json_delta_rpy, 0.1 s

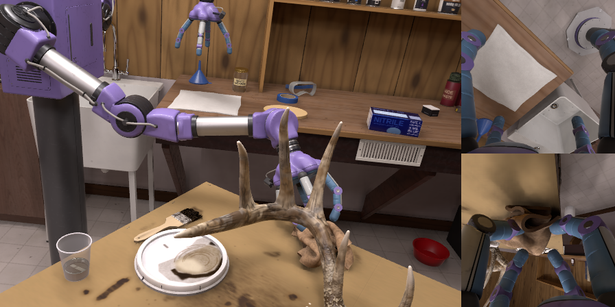R 882 -424 47, 46 -55 -70, 88 21 42, 57, tips 0 -39 179, 38 0 179, 0 38 179, -37 0 179. L 444 406 298, 0 0 -100, 0 -100 0, 195, tips 0 110 179, 110 0 179, 0 -110 179, -110 0 179. Camera 698 -1289 583, -5 91 -41, 99 10 9

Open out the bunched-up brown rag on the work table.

{"right": {"position": {"x": -1.1, "y": 1.1, "z": -1.0}, "grip": 0.25, "thumb": {"thumb_x": 0.0, "thumb_y": 1.5, "thumb_z": -0.3}, "middle": {"middle_x": 0.0, "middle_y": -1.4, "middle_z": 0.0}, "ring": {"ring_x": 1.5, "ring_y": 0.0, "ring_z": -0.1}}}
